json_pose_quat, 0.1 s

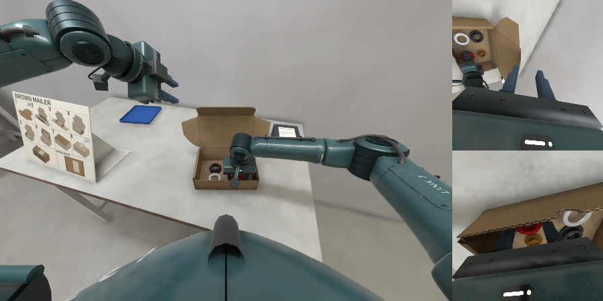R 460 -46 23, 14 0 -99, 0 100 0, 53. L 521 147 350, 66 -30 -69, 73 4 68, 35. Base. Head 0 45. Camera 110 0 530, 71 0 -71, 0 -100 0
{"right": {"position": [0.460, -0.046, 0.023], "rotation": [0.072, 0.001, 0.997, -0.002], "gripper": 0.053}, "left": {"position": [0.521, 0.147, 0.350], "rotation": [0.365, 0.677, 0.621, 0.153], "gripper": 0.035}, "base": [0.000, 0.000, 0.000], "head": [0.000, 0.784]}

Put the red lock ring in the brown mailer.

{"right": {"position": [0.461, -0.047, 0.020], "rotation": [0.068, 0.001, 0.998, -0.002], "gripper": 0.064}, "left": {"position": [0.521, 0.147, 0.349]}}
